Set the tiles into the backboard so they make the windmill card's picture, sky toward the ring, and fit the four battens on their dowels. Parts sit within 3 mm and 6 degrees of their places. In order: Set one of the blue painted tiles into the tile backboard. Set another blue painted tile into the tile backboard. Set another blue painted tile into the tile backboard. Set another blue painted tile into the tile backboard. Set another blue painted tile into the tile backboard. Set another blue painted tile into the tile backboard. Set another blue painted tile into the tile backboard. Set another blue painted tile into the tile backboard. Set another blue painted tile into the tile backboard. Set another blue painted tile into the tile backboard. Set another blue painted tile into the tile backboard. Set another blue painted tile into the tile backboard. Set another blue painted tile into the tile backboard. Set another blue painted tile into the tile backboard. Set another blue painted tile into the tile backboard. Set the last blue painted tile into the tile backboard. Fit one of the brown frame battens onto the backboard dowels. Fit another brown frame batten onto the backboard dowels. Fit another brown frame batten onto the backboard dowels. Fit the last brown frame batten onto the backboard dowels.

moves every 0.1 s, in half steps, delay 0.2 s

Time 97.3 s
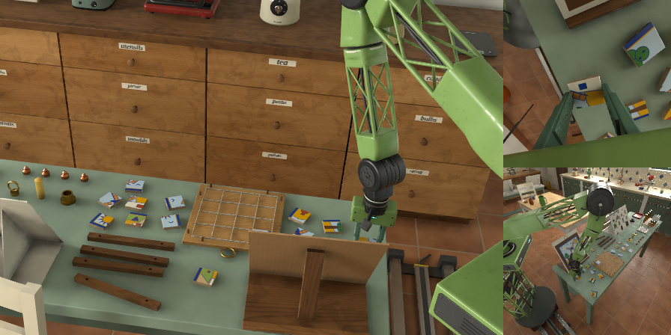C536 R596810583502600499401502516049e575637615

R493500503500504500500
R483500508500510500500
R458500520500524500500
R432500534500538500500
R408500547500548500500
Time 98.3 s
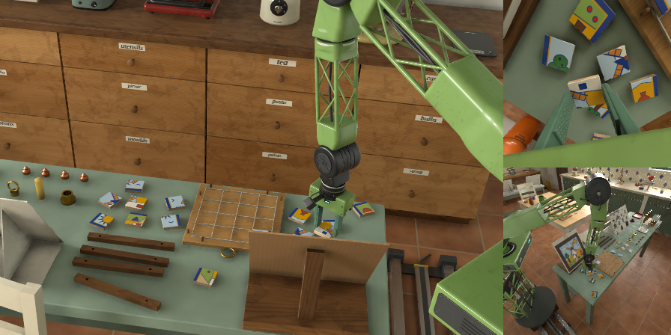C536 R564810598501600497428503570049e561630602

R406500548500552500500
R423500540500542500500
R429498537502538501500
R419500542502546501500
R406502548500554500500
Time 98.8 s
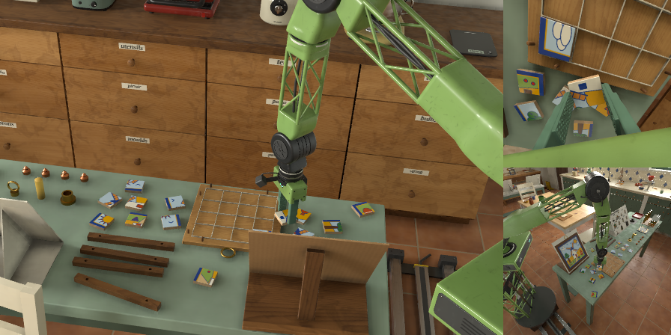C536 R539810610500600497467503594049e553632596

R406506548500554500500
R416508543502548501500
R441508530502532501500
R469506518502518501500
R488502507
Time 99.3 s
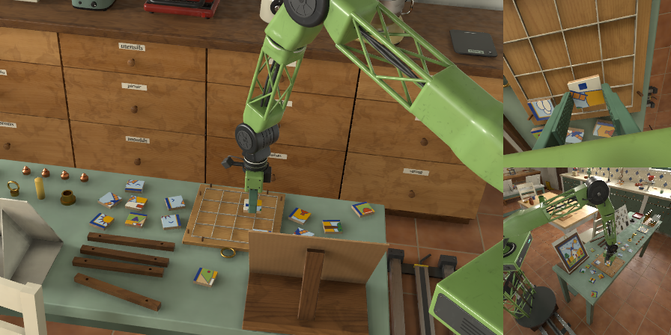C536 R517812621499600497510503599049e546639593

R497502501
hold
hold
hold
R502506501
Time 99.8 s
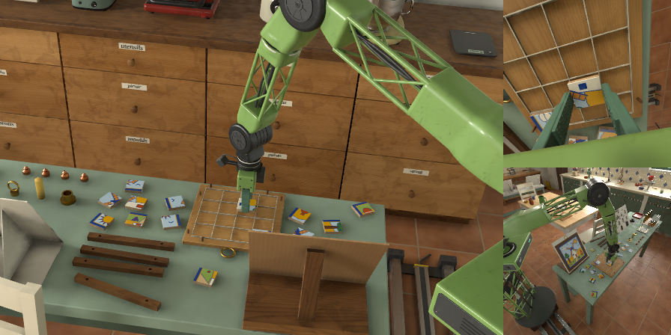C536 R515812622499600498513502599049e545640593

R502514501
R503520499
R503520499
R500514500
R499506502500500500514
R500502500500500500510
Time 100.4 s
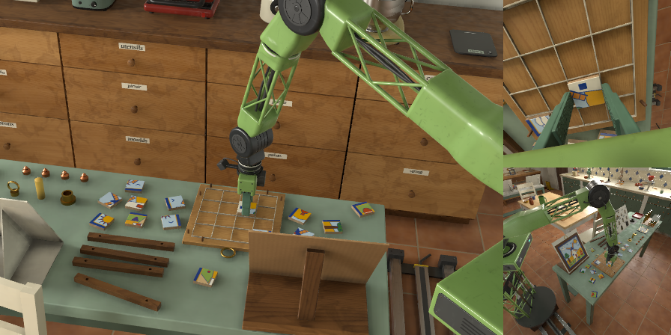C536 R516816622499600498513502599049e545644594

R500502500
hold
hold
hold
R500492500
R501484498500502500500
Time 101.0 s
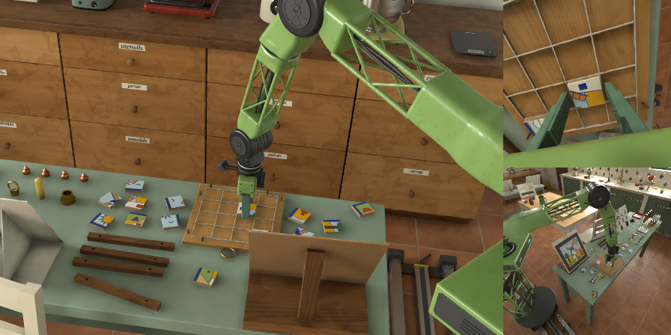C536 R516817622499600498513502599059e545644594

R508478498500506500500
R521476494500512500500
R548480489500530500500
R573486484500550500500
R597494481498566499500
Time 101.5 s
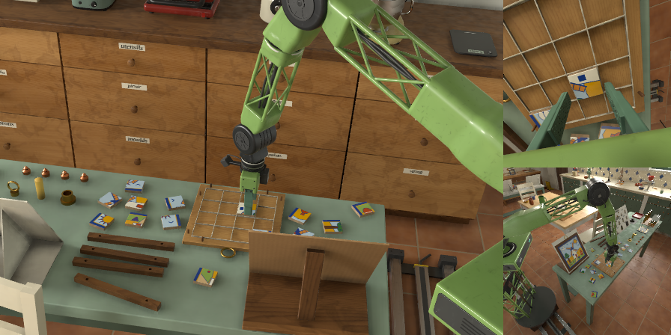C536 R521811621498600498524502597059e548638594

R610498480498574499500
R609500481500572500500
R604500485500568500500
R597502485500562500500
R588504484498556499500
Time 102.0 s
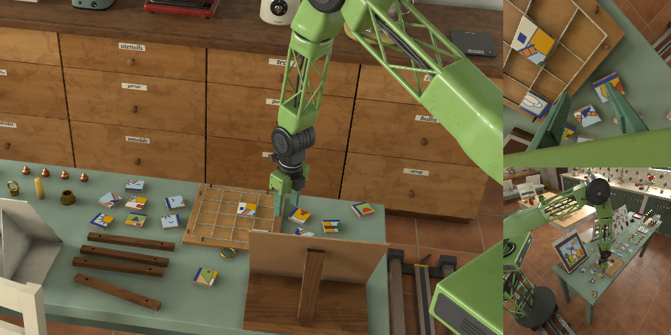C536 R548811616497600500578502563059e560632602

R580504484498552499500
R579508483500554500500
R583512481500556500500
R568512485500544500500
R539506492500526500500
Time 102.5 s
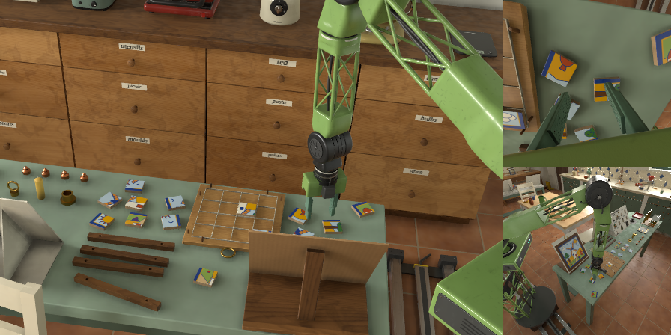C536 R571812612497600501599502515059e572632611

R515502496500512500500
R504502498498504499500
hold
hold
hold
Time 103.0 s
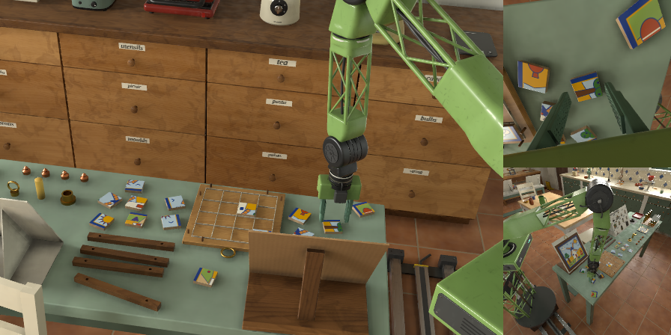C536 R576814611498600501600502503059e575633614

R498510499500496500500
R497522498500492500500
R498528499
R498524499
R500516500
R498508499
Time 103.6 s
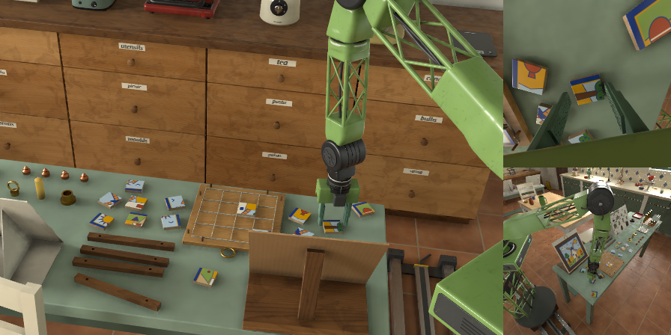C536 R576818611498600501600502506059e574638615

R500502500
R500500500500498500500
R500500500500498500486
hold
hold
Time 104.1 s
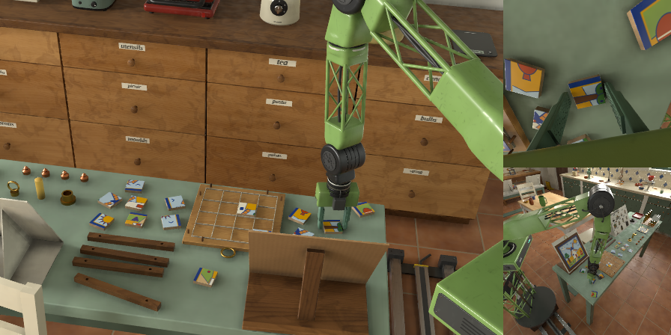C536 R576819611498600500600502507059e573640615

hold
R500498500
R500488500500500500494
R500478500
R500466500
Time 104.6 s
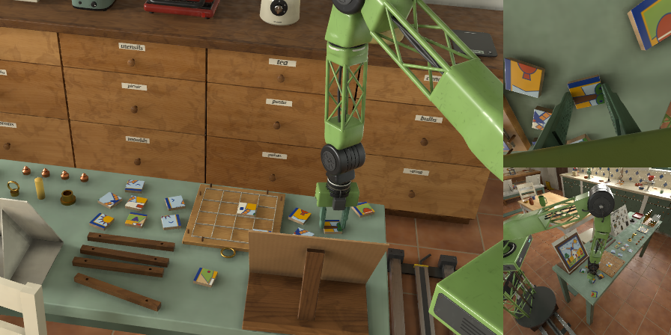C536 R575819610498600500600502507049e573639615

R499462502
R500468500
R501478498
hold
hold
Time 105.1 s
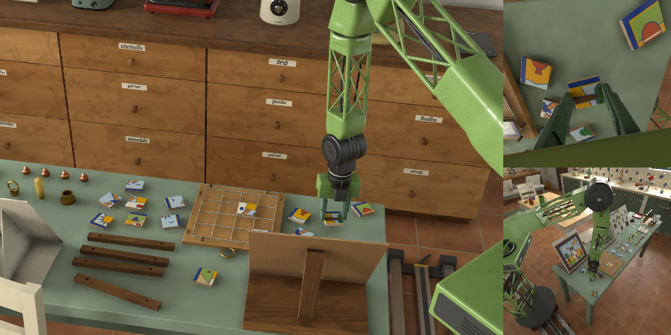C536 R575811611498600501600502507049e575630612

hold
R494498501500506500500
R485498504500516500500
R462500506500540500500
R443500510500560500500
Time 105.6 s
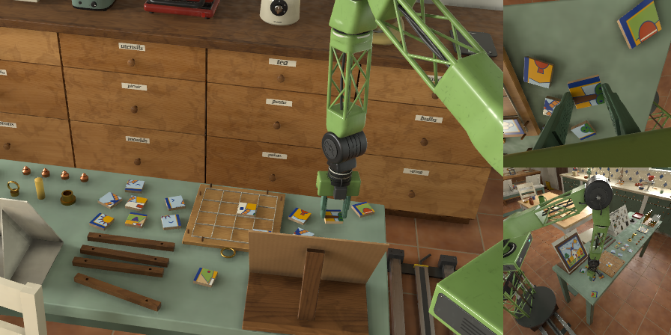C536 R574810611498600501600502502049e574630611

R433500513502570501500
R434500516502570501500
R436500517500568500500
R440500515500564500500
R446498512500560500500
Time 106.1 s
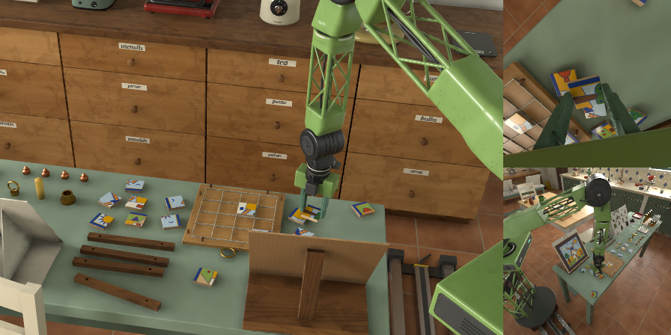C536 R557810615499600502582502443049e565631605

R448498513500558500500
R442500514501562498500
R437500515501566498500
R430500515502574501500
R428506514502576501500
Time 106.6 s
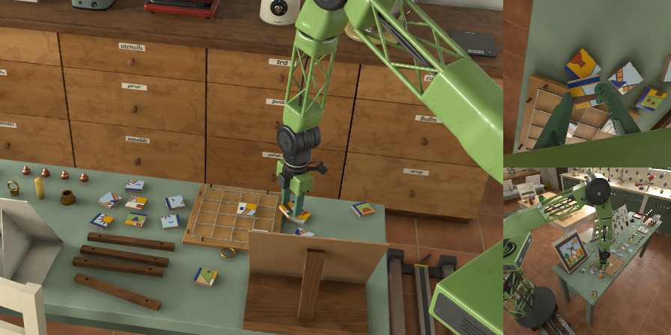C536 R543810619500600502539502408049e558632600

R438510514500570500500
R456508509500548500500
R478506504502526501500
R493504503
R499504502
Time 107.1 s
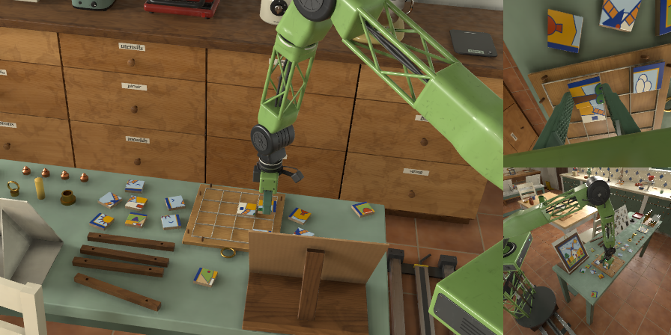C536 R529812621501600502488503401049e551636597

R500502500500500500500
hold
hold
R500506500
R500514500
R500518500
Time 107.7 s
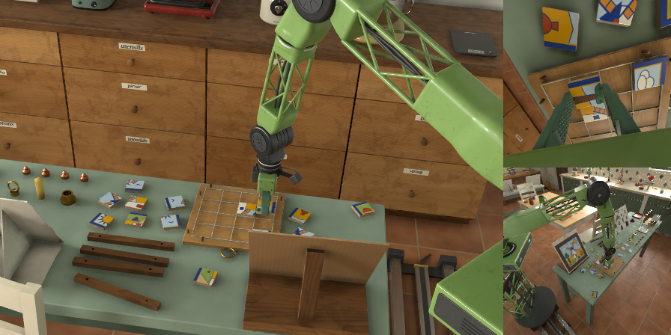C536 R529813622501600503487503401049e551637597

R500518500
R500512500
R501506498500500500515
R501502498500500500510
hold
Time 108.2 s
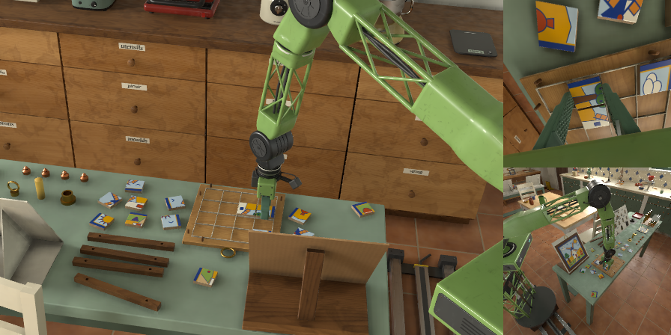C536 R529816621501600503487503401051e550641598

hold
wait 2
R500494500
R500486500
R503476495
R511472488500496500500
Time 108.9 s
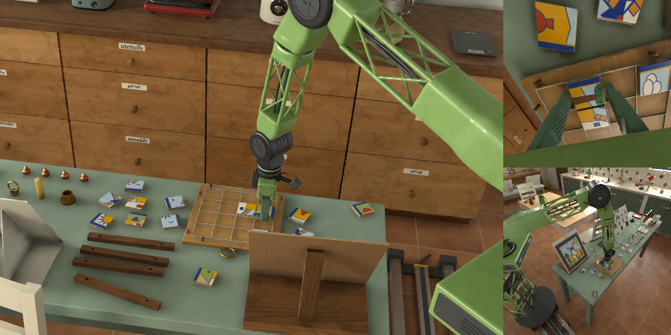C536 R529816621501600503487503401059e550639598

R527478467500490500500
R544486445498484499500
R559492429498478499500
R570496417500474500500
R573500412500474500500
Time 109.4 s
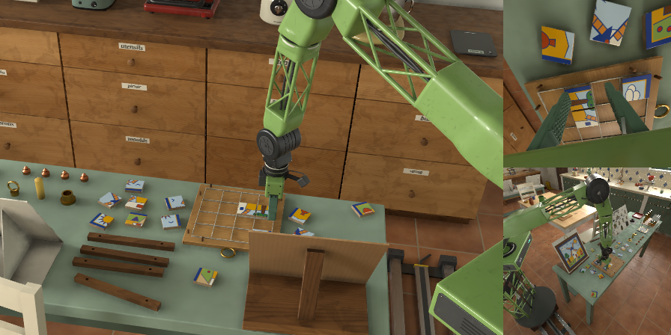C536 R536810613501600502496502400059e552632595

R569502411498474499500
R569502411498474499500
R568504413500474500500
R564510422500476500500
R555516436498480499500
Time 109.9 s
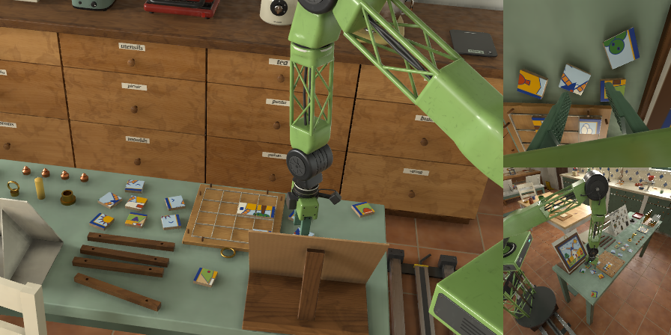C536 R555810589500600503521503402059e551631593

R537514460498488499500
R519508482500494500500
R509506494
hold
hold
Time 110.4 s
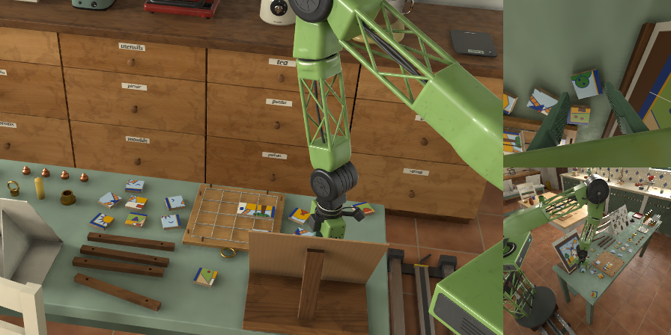C536 R566813577499600503534503406059e549636594

R500500500
hold
hold
R502510501
R501520503
R501526503
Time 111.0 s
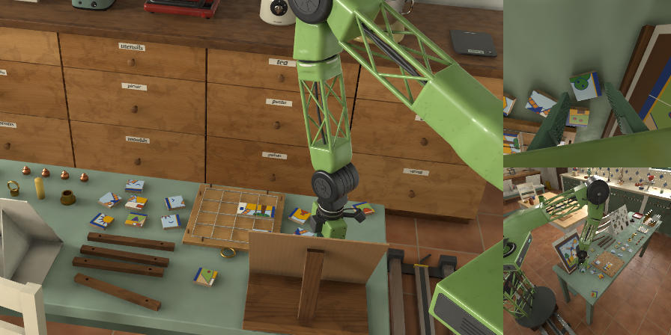C536 R566814577500600503534503406059e549637595

R501524503
R500516500
R500508500
hold
R500500500500500500486
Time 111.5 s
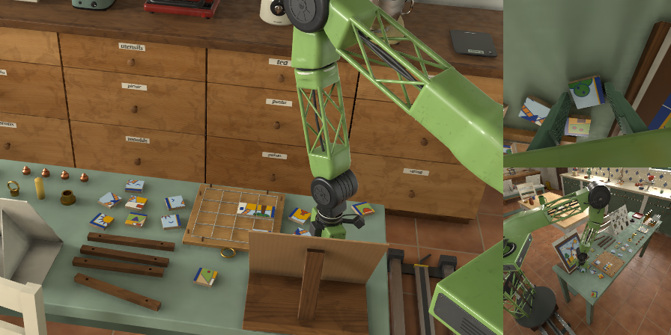C536 R566819578500600503534503406059e548643597

hold
hold
hold
R500498500
R500488500500500500494
R500478500
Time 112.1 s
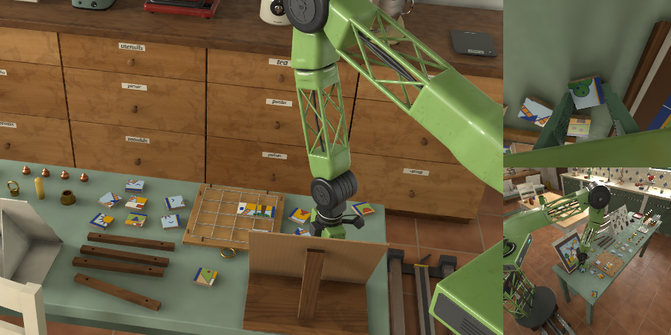C536 R566820578500600503534503406049e548643597

R500466500
R499460502
R501466503
R502478501
hold
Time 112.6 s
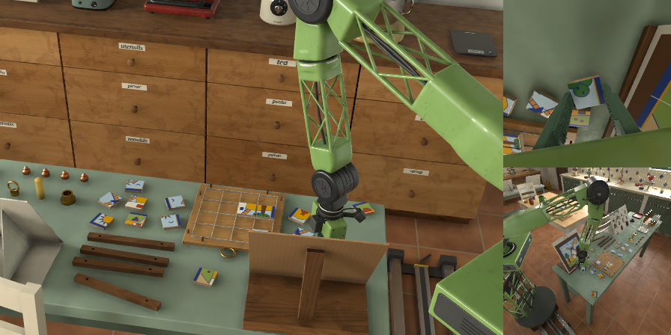C536 R566812578500600503534503406049e550634594

hold
hold
R500500500
hold
R495500504500496500500
R485500512500488500500
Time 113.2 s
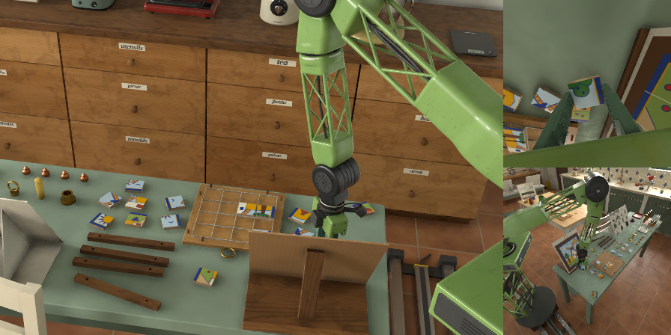C536 R566810578500600503534503406049e551632594

R463500530500470500500
R439500548500450500500
R417500563500436500500
R408500569500430500500
R415500566500434500500
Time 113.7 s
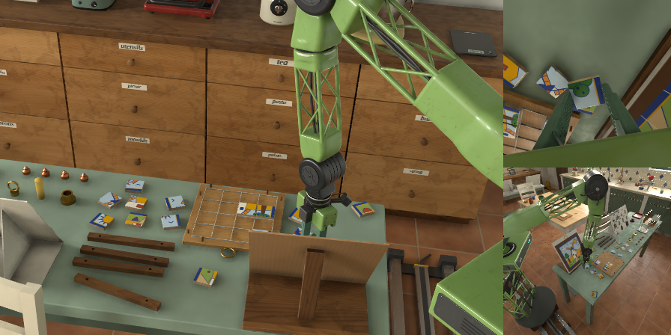C536 R553810587499600502564502423049e549630592

R425500558502442501500
R431502553502446501500
R432506551502446501500
R436510549500450500500
R457508536499464502500
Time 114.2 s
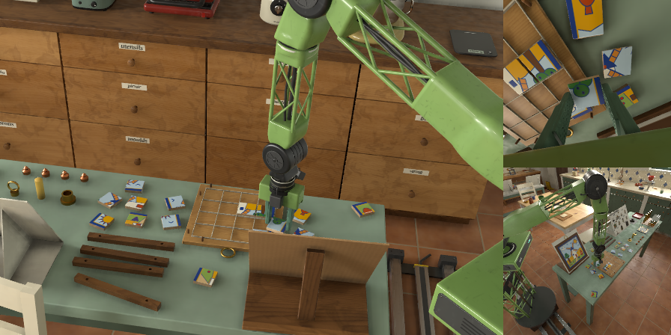C536 R533811603498600502595502469049e546632589

R478504519499480502500
R493500507
R499502502
hold
R500500500
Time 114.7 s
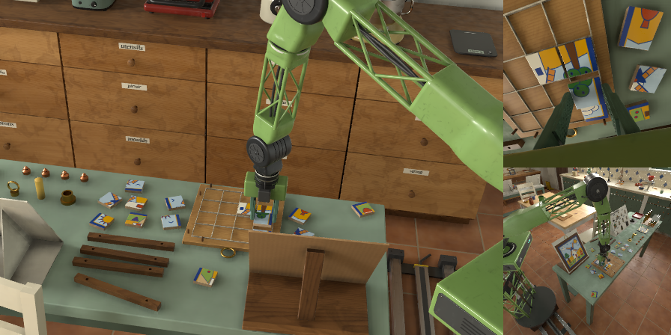C536 R526812608498600501599502487049e545635590

hold
R500500500
hold
R502508501
R502514501
R500518500
R500518500
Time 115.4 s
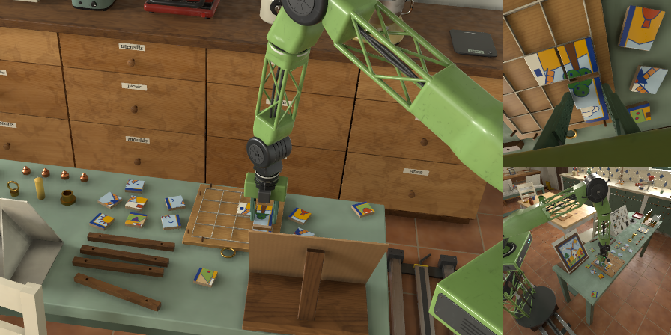C536 R526814608498600501599502486049e545636591

R500514500
R500506500500498500514
R500500500500498500510
hold
hold
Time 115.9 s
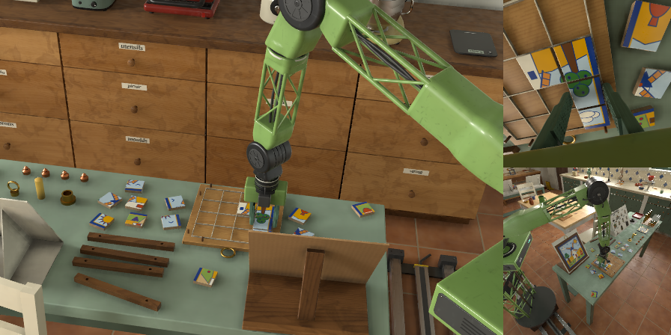C536 R527817608498600501599502487059e544639591

hold
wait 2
R500494500
R502486501
R508478503500494500500
R518474505500486500500
